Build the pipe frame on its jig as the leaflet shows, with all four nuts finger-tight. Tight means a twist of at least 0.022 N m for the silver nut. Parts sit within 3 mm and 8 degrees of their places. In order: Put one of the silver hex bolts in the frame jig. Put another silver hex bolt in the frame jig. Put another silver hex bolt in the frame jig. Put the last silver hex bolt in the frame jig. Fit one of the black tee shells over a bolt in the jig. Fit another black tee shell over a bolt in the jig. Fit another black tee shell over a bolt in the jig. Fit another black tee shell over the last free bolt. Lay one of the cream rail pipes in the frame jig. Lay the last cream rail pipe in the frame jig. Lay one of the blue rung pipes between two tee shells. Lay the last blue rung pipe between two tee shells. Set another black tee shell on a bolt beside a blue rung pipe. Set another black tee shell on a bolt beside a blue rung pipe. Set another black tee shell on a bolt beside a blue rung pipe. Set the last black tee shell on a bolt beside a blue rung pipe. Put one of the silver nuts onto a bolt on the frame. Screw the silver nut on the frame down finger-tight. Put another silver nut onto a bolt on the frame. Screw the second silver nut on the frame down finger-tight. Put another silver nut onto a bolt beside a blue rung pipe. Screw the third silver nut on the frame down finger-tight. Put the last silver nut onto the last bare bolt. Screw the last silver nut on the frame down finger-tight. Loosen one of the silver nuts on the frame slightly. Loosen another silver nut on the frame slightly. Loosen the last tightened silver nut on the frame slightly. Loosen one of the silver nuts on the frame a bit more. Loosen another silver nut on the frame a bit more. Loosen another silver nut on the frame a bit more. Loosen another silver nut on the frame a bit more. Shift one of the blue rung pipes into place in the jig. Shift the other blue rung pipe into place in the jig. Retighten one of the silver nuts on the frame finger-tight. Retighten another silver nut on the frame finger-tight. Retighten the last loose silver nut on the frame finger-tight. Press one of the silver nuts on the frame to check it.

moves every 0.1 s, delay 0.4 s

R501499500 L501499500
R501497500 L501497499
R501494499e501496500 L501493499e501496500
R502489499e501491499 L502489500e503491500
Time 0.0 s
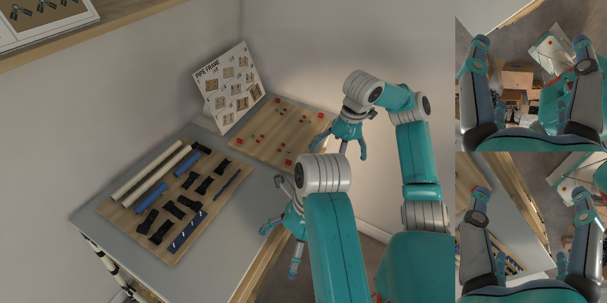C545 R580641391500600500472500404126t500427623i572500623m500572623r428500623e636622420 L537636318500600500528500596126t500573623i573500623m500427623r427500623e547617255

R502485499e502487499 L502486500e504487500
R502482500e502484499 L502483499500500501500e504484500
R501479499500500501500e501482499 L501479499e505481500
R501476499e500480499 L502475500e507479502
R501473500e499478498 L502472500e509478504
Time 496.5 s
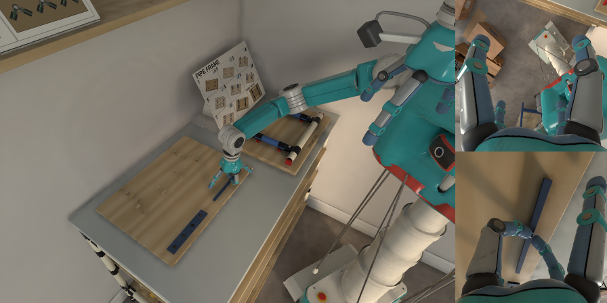C545 R502702414500600500546500411005t500491612i587500616m500510612r417500618e559639458 L562559322500600500453500588126t500573623i573500623m500427623r427500623e620539294

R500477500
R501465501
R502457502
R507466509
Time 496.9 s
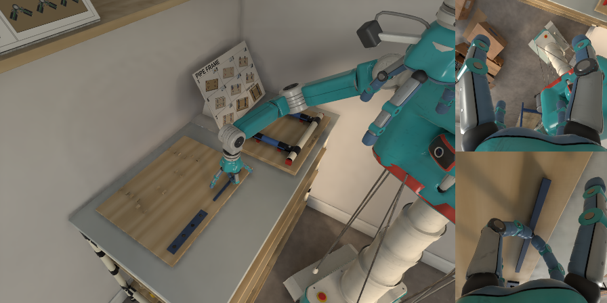C545 R502700414500600500546500411005t500491612i584500618m500509612r420500620e559638459 L562559322500600500453500588126t500573623i573500623m500427623r427500623e620539294

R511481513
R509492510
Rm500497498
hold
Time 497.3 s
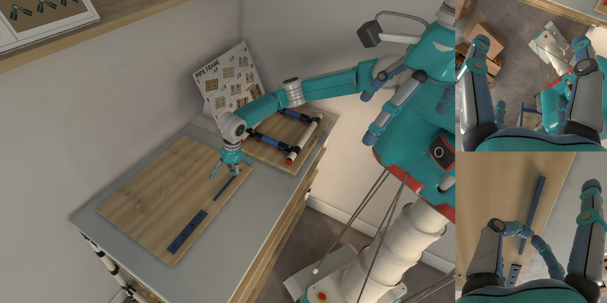C545 R502685415500600500546500411005t500491612i582500619m500509612r421500620e558632464 L562559322500600500453500588126t500573623i573500623m500427623r427500623e620539295

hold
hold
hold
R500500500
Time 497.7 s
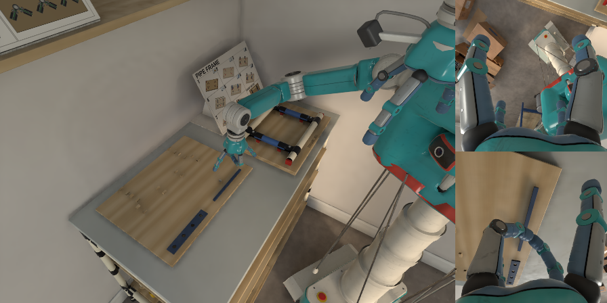C545 R505682418500600500546500411000t500495610i582500619m500505609r421500620e559631467 L562559322500600500453500588126t500573623i573500623m500427623r427500623e620539295

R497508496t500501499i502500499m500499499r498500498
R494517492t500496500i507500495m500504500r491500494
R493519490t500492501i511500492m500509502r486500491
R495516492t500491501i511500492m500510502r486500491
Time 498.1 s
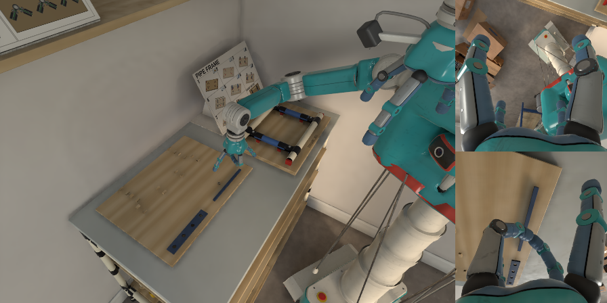C545 R505683418500600500546500411000t500495610i582500619m500505609r421500620e559631467 L562559322500600500453500588126t500573623i573500623m500427623r427500623e620539294

R497509495i509500493r491500493
Rr496500496
Rr497500497
Rr498500498
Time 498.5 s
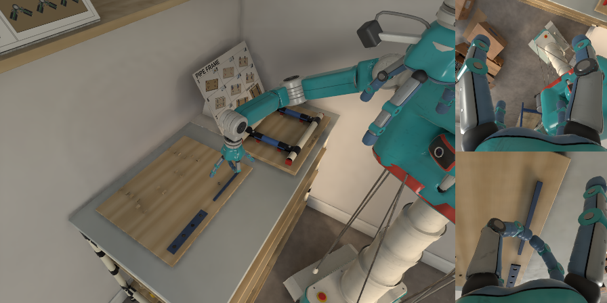C545 R503690415500600500546500411007t500489610i590500614m500510610r410500614e558635461 L562559322500600500453500588126t500573623i573500623m500427623r427500623e620539294

R499498500r498500498
R489500497
R479502493r498500498
R476502491r498500498
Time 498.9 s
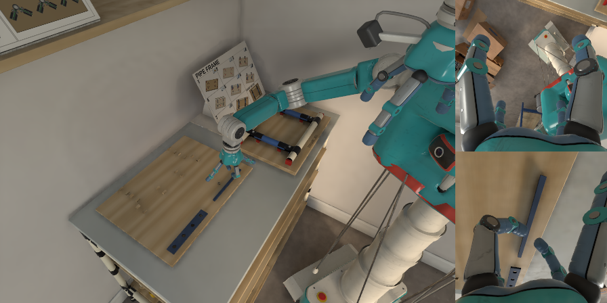C545 R502692414500600500546500411017t500485611i596500609m500515611r407500611e558635460 L562559322500600500453500588126t500573623i573500623m500427623r427500623e620539294

R479501493r496500496
R488500497
hold
hold
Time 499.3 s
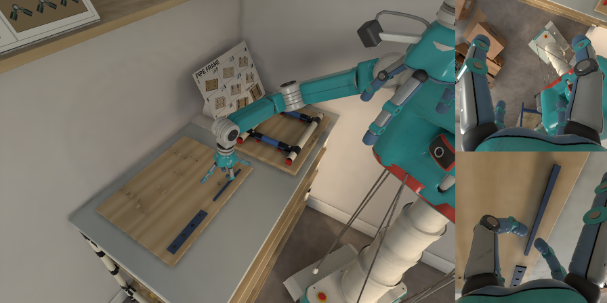C545 R494693411500600500546500411017t500485611i596500608m500515611r408500612e553634453 L562559322500600500453500588126t500573623i573500623m500427623r427500623e620539294

R501498500
hold
hold
R500499500500509500500
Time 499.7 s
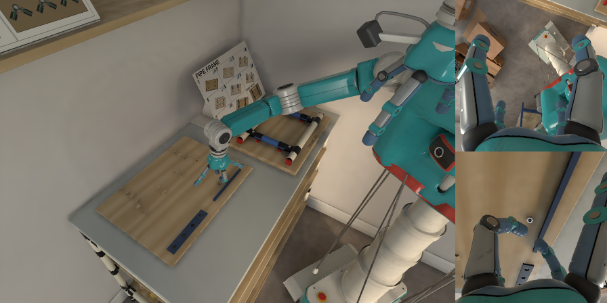C545 R491694410500600500546500411017t500485611i596500608m500515611r408500612e552634450 L562559322500600500453500588126t500573623i573500623m500427623r427500623e620539294

R500500501500519500500
R500501501500529500500
R500502501500537500500
R500502501500540500500
R500503500500538500500
R500502500500530500500
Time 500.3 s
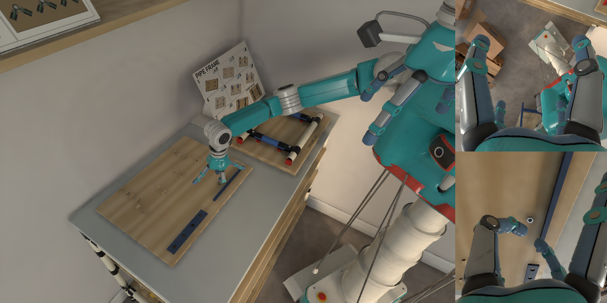C545 R491694410500600500527500404017t500485611i596500608m500515611r408500612e552635449 L562559322500600500453500588126t500573623i573500623m500427623r427500623e620539294

R501500501500520500500
R501499501500510500500
hold
hold
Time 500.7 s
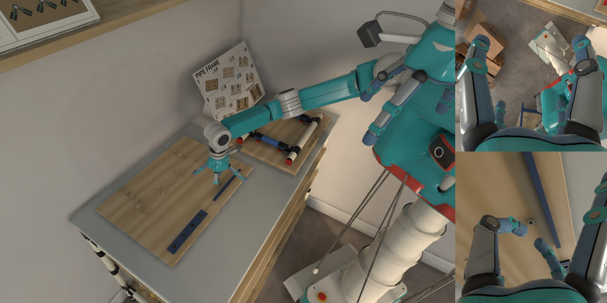C545 R491696410500600500471500404017t500485611i596500608m500515611r408500612e553638447 L562559322500600500453500588126t500573623i573500623m500427623r427500623e620539294

hold
hold
R501507500
R501516500
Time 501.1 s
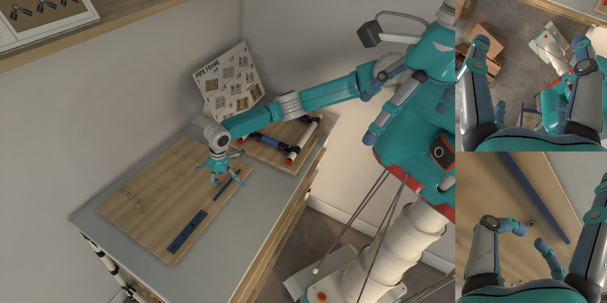C545 R491696410500600500458500409017t500485611i596500608m500515611r408500612e553638447 L562559322500600500453500588126t500573623i573500623m500427623r427500623e620539294

R501517501
R501512501500499501500
R501506501
hold
hold
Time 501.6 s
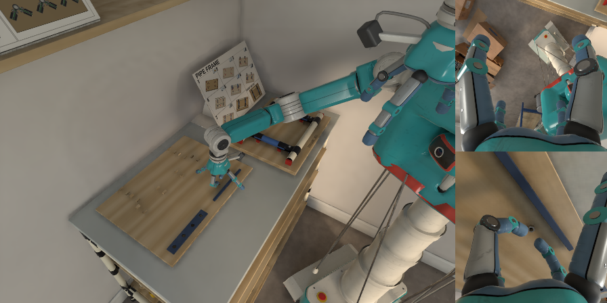C545 R491702411501600500458500409017t500485611i596500608m500515611r408500612e554640445 L562559322500600500453500588126t500573623i573500623m500427623r427500623e620539294

hold
Rt500505500m500495500
hold
Rt500505500m500495500
Rt500505500m500495500
R501498500t500504500m500495500
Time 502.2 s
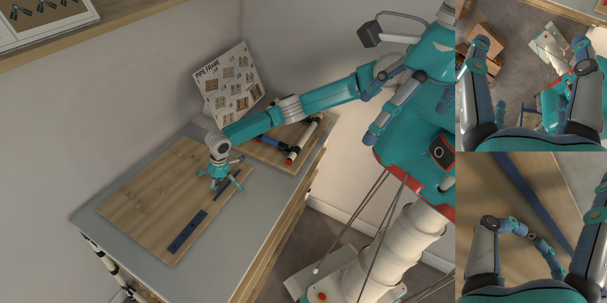C545 R491704411500600500459500409016t500486611i596500608m500515611r408500612e554641445 L562559322500600500453500588126t500573623i573500623m500427623r427500623e620539294

Rt500500499m500499499
Rt500502498i499500501m500495496r497500498
Rt500503497i496500504m500494494r501500500
Ri494500505m500494496r503500502
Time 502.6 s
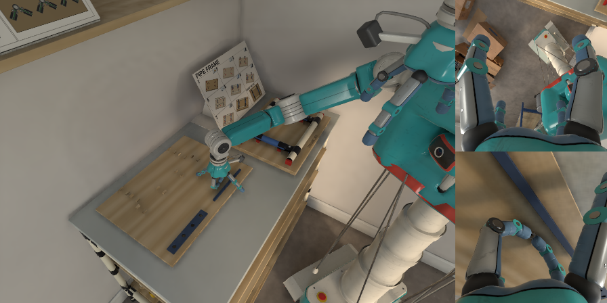C545 R491704411500600500459500409006t500491612i596500608m500510612r408500612e554640445 L562559322500600500453500588126t500573623i573500623m500427623r427500623e620539294

Ri494500505r505500504
Ri495500504m500495497r505500504
Ri495500504r506500504
hold
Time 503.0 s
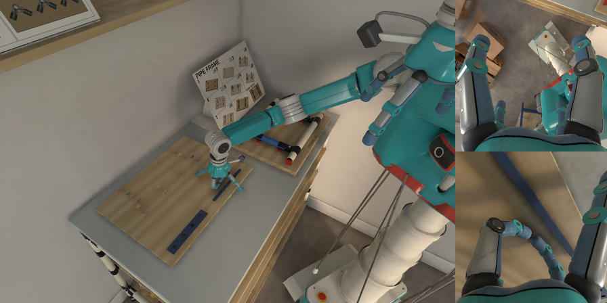C545 R491704411500600500459500409005t500491611i593500611m500509611r409500613e554641445 L562559322500600500453500588126t500573623i573500623m500427623r427500623e620539294

hold
Rr506500504
hold
hold
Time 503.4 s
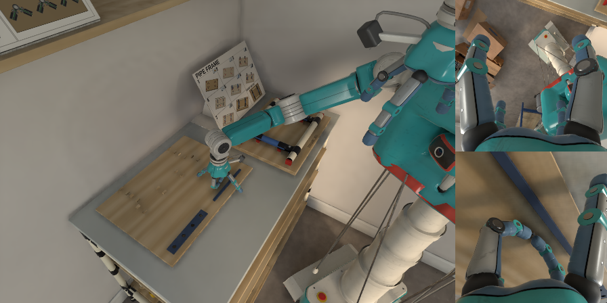C545 R491704411499600500459500409005t500491611i588500616m500509611r412500615e554641445 L562559322500600500453500588126t500573623i573500623m500427623r427500623e620539294

hold
Rr504500502
hold
R501497500
R501494500r506500503
R500491500
R500488500r505500503
R500480500
R500470500
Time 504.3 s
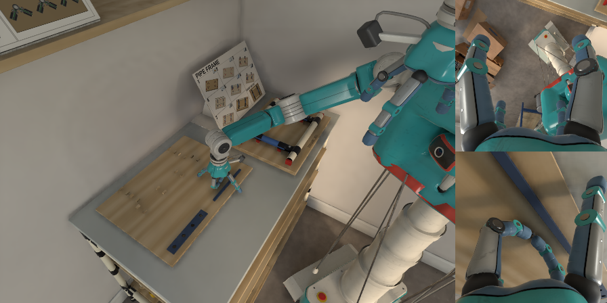C545 R491704411499600500459500409005t500491611i586500617m500509611r415500616e554640445 L562559322500600500453500588126t500573623i573500623m500427623r427500623e620539294

R501464501
R503461503
R506468507
R510481511
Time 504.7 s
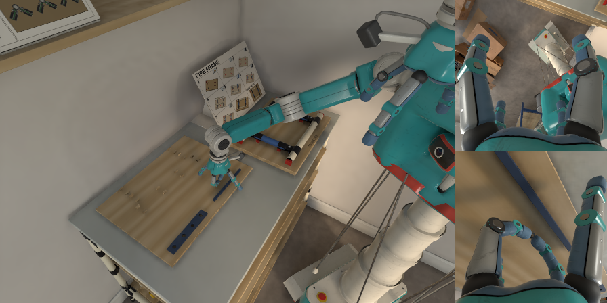C545 R491697411500600500459500409005t500491611i586500617m500509611r420500620e554638447 L562559322500600500453500588126t500573623i573500623m500427623r427500623e620539294

R510492510
R506496505
hold
hold
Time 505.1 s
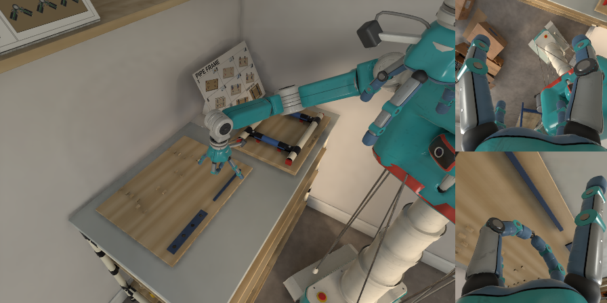C545 R492683413499600500459500409005t500491611i586500617m500509611r421500620e554635453 L562559322500600500453500588126t500573623i573500623m500427623r427500623e620539295

hold
hold
R510497510500497500500t500505497m500494496
R520496522500492500500t500507495m500490493
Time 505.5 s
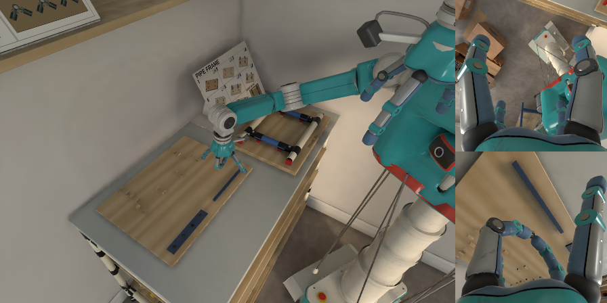C545 R494682415500600500459500409005t500491611i586500617m500509611r421500620e555635455 L562559322500600500453500588126t500573623i573500623m500427623r427500623e620539295

R531495535500488500500t500508494i499500500m500489492r502500501
R539493543500485500500i499500501m500488492r503500501
R544493546500483500500e540491549
R544494547500482499500i497500502r502500501
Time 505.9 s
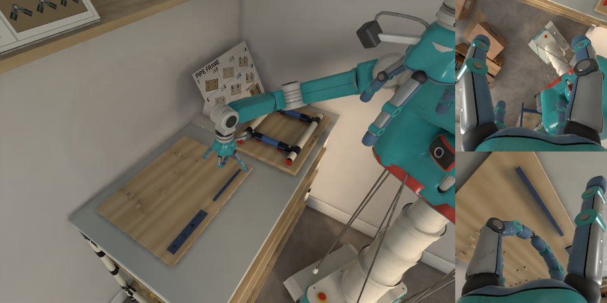C545 R498682419500600500464500407005t500491611i586500617m500510611r421500620e558635461 L562559322500600500453500588126t500573623i573500623m500427623r427500623e620539294

R544494547500482499500i498500501r501500501
R544494547500482500500
R545494547500482500500i499500501m500488491e551475535
R546494546500482499500i497500501e555478529
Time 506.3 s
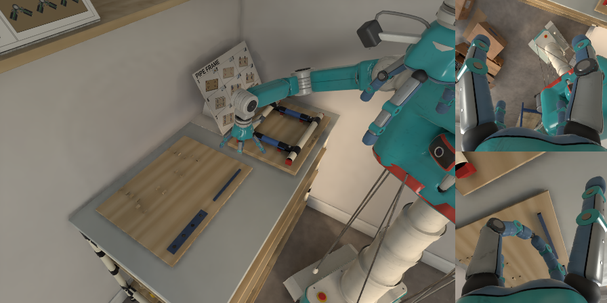C545 R516680439500600500488500401005t500491611i585500617m500510612r424500621e574631483 L562559322500600500453500588126t500573623i573500623m500427623r427500623e620539294

R548495546500482499500e558480523
R549496546500483499500i499500500r501500500e560482517
R550498544501483500500i497500501e561485510
R551500541501482500500i496500502e564495502
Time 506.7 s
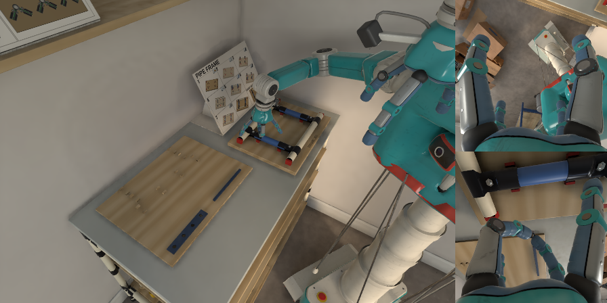C545 R535678460499600499516500401005t500491611i583500619m500510612r424500622e597620499 L562559322500600500453500588126t500573623i573500623m500427623r427500623e620539294

R552502538501482500500e567513491
R554504537501482499500e567525480
R556505535500482499500e564527472
R556506532500482500500e557525466
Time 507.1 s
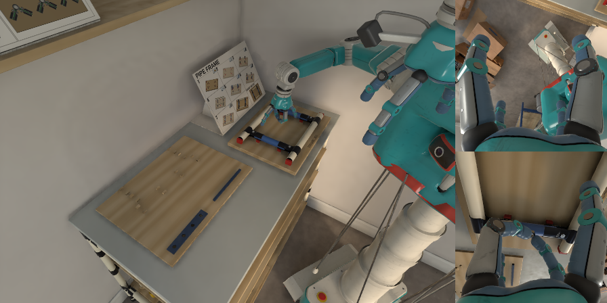C545 R557677480499600500542500409005t500491611i579500620m500510612r425500622e625614504 L562559322500600500453500588126t500573623i573500623m500427623r427500623e620539294

R554509530501483500500e548524463
R547511527501484499500e537512470
R531516517500489499500e521504483
R514518508500495500500
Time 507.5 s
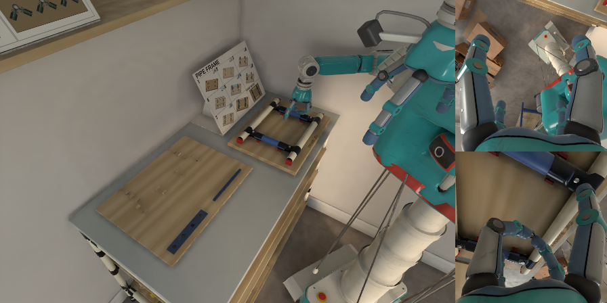C545 R581680496499600499565500424005t500491611i576500622m500510612r425500622e653625493 L562559322500600500453500588126t500573623i573500623m500427623r427500623e620539294

R504512503
hold
hold
hold
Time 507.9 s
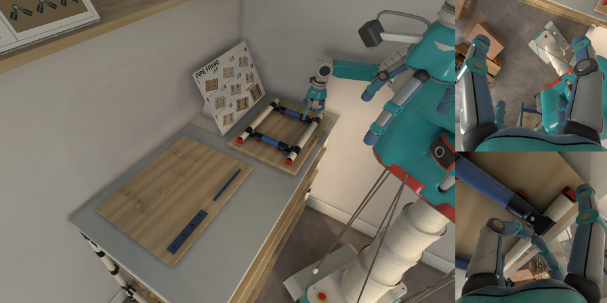C545 R595687504500600500576500435005t500491611i576500622m500510612r425500622e664629484 L562559322500600500453500588126t500573623i573500623m500427623r427500623e620539294

hold
hold
R499499499
hold
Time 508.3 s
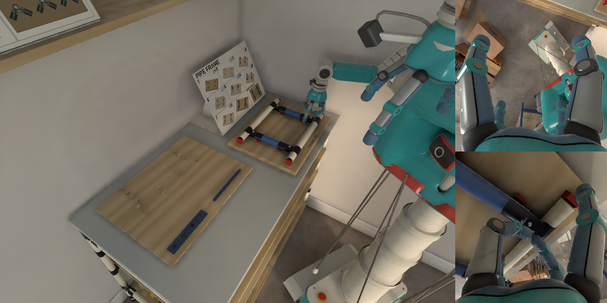C545 R595688504500600500576500435005t500491611i576500622m500510612r425500622e664630484 L562559322500600500453500588126t500573623i573500623m500427623r427500623e620539295

hold
hold
Ri507500496r492500496
hold
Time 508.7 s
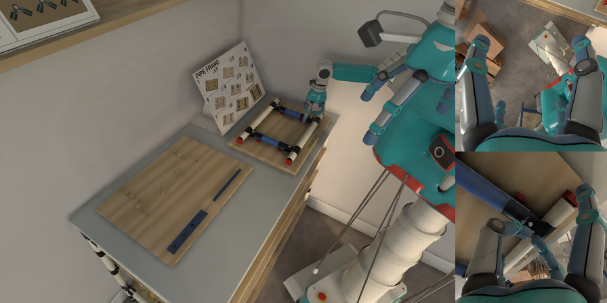C545 R595688504500600500576500435005t500491611i576500622m500510612r425500622e664630484 L562559322500600500453500588126t500573623i573500623m500427623r427500623e620539295

Ri507500496r492500496
Ri507500496r493500496
Ri507500495r493500495
Ri507500495r493500495
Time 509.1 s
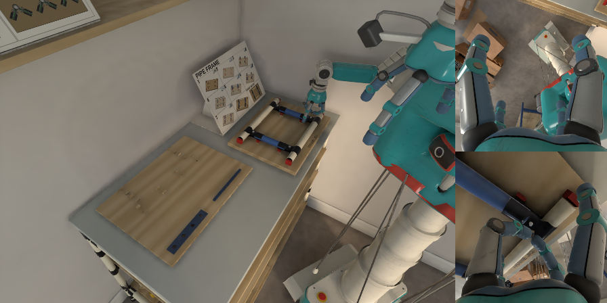C545 R595688504500600500576500435005t500491611i580500619m500510612r420500620e664630484 L562559322500600500453500588126t500573623i573500623m500427623r427500623e620539295

Ri507500495r493500495
Ri507500495r493500495
hold
hold
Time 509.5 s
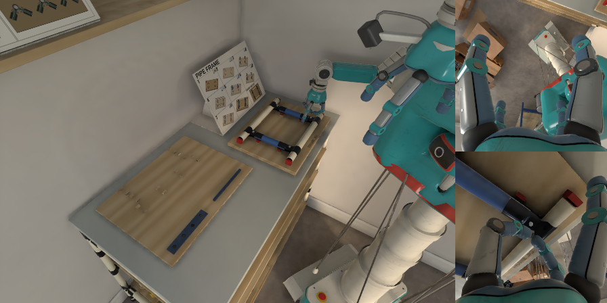C545 R595688504500600500576500435005t500491611i588500614m500510612r412500615e664630484 L562559322500600500453500588126t500573623i573500623m500427623r427500623e620539295

R500507500
R499514500
R499513500
R500508500
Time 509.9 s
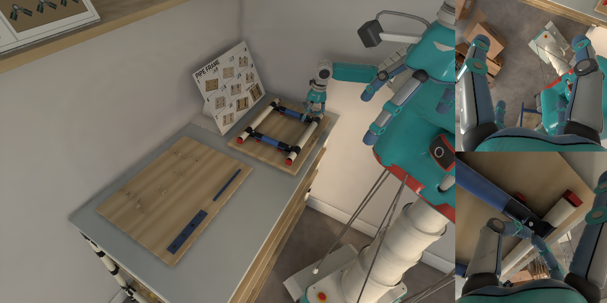C545 R595688504500600500576500435005t500491611i595500610m500510612r406500610e664630484 L562559322500600500453500588126t500573623i573500623m500427623r427500623e620539295

hold
hold
hold
R500500500500521500500e498511493
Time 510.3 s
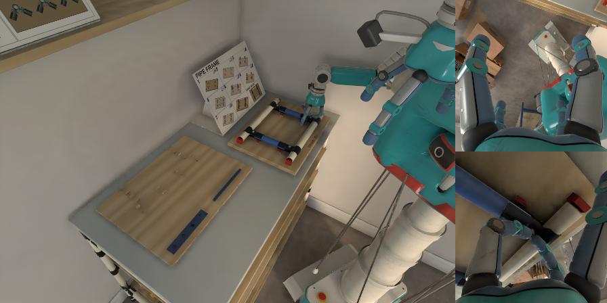C545 R594694504500600500576500436005t500491611i595500610m500510611r406500610e663632483 L562559322500600500453500588126t500573623i573500623m500427623r427500623e620539295

R500500500500543500500
R500500500500551500500e494524484
R500500501500551500500
R500500501500551500500e491524484
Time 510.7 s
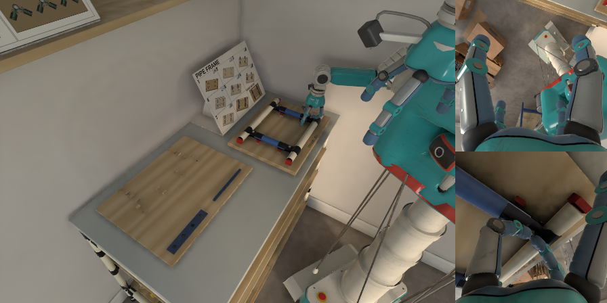C545 R594694504500600500568500427005t500491611i595500610m500509611r406500610e663634482 L562559322500600500453500588126t500573623i573500623m500427623r427500623e620539294

R500500501500552500500
R500500500500552500500
R500500500500552500500
R501500500500552500500e493511492
